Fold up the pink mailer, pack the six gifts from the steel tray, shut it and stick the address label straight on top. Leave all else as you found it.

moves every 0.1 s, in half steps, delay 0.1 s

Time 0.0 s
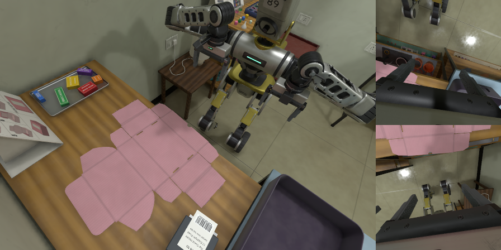C554 R531619403500600500417500555110e495597456 L598632369501600500583499445110e663606360

hold
B497500495
B489500483
B478501466
R500498504 B467501451
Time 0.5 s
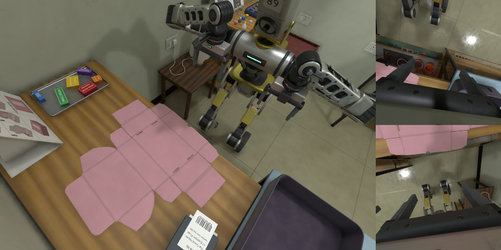C554 R530620407500600500419500558110e496597460 L597632372501600500581499442110e662606360

L498498502 B460502439
B456503433
R500500502 B455503431
B458502435
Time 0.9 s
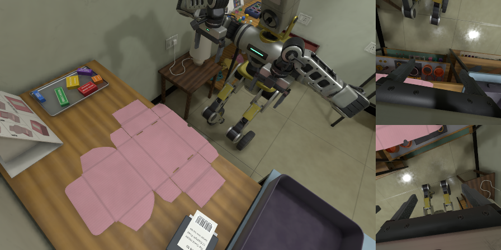C554 R531619436500600500431500572110e505597491 L589631389501600500569499428110e652606365

B463502443
B472502456
R500500496 L502502498 B482501471
B493500487
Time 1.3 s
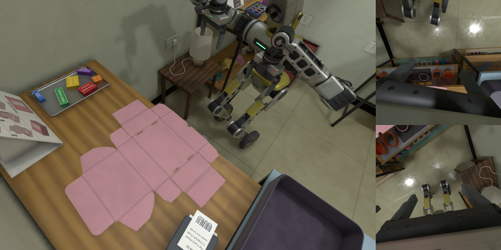C554 R536619460499600500443500582110e520597521 L586631404501600499557499418110e644606371

R498502496 L500502498 B507500494
B521500491
B535499482
B547499474
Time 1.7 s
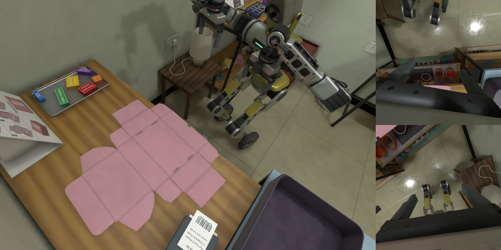C554 R531619460499600500445500584110e520597523 L580631403500600499555499416110e638606370

R498500502 B556498469
B560498466
L498500500 B560498466
B557498468
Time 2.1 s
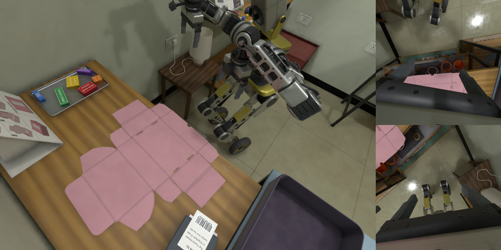C554 R508619457500600500453500588110e504597521 L551632395501600499547499412110e608606358

B550499472
B540499478
B527500485
B512500493
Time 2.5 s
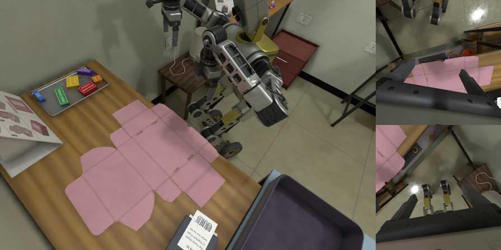C554 R488619456500600500460500592110e488597520 L526632391501600499540499408110e578606348

R504498498 B502500504
R504498500 B500500519
L502500500 B502500534
R498502496 B505500548
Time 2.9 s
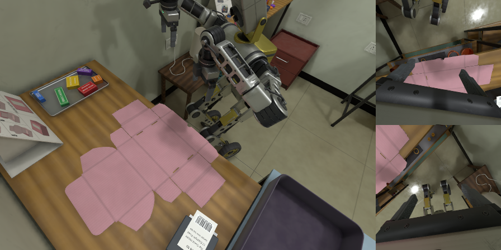C554 R487619452500600500458500591110e484597518 L527631389501600499543499409110e576606347

L502500498 B506500559
B507500567
L502500498 B507500571
B507501573
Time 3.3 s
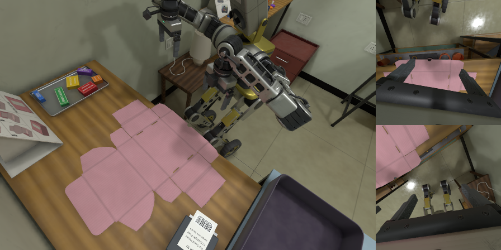C554 R490619433500600500442500581110e476597499 L541632378501600500558499419110e595606346

B507501571
B506500566
B505500557
B504500545
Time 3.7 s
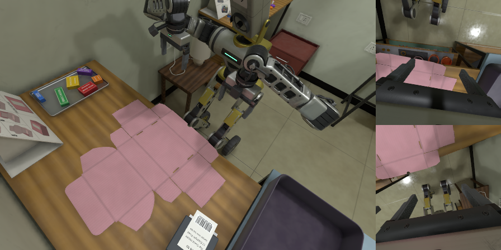C554 R497619413500600500427500568110e470597474 L559632369501600500573499432110e619606349

B503500531
L498500502 B502500516
R498500502 L496500502
hold
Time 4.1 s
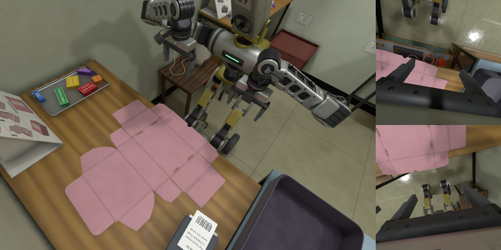C554 R501619405499600500421500562110e469597461 L566632367501600500579499438110e630606352

hold
hold
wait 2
L496500496498500502500
L488502490498502506500
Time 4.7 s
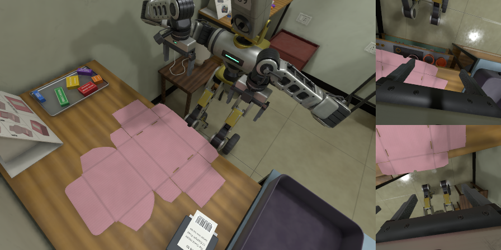C554 R501619406500600500422500562110e469597462 L565632367501600500579499438110e629606352

L480502484496502508500
L472502479492502512500
L463502473490504516500
L457502463488506518500e498500500
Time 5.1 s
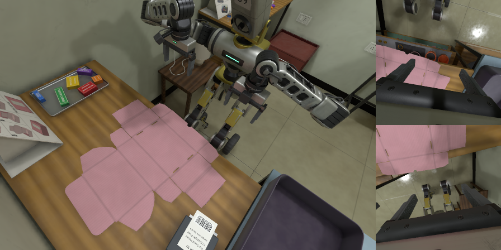C554 R501619406500600500422500562110e469597462 L561632364495600496578502437110e628607352

L451502455484508520500e498500500
L445498447479510524500e498500500
L441494439475512525500
L438488429469514525500
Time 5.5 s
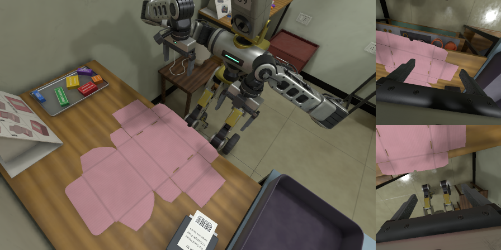C554 R501619406500600500422500562110e469597462 L551632355480597486573506432110e628607352

L434484421463516527500
L436476415457518527500
L438468411453520523500e496506498
L440460407444522519500e496504498
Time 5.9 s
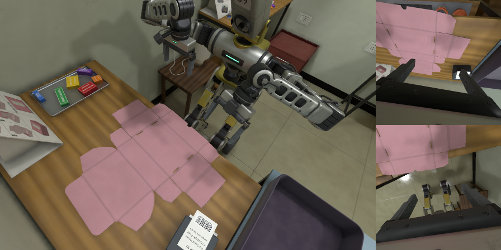C554 R501619406500600500422500562110e469597462 L537629338460585466564499423110e626610351

L442452405436524517500
L446444407430524514500
L452438413424524506500
L456432423418526500500
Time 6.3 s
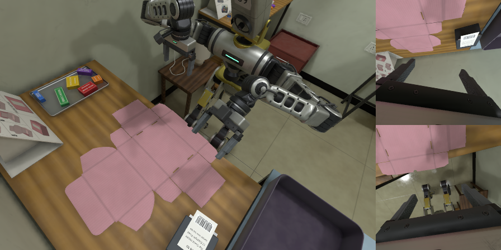C554 R501619406499600500422500562110e469597462 L525619318443559442552471420110e624611350

L458428433412526494500
L461430447408524486500
L463434463404524480500e492518496
L464442479399524474500e494520496
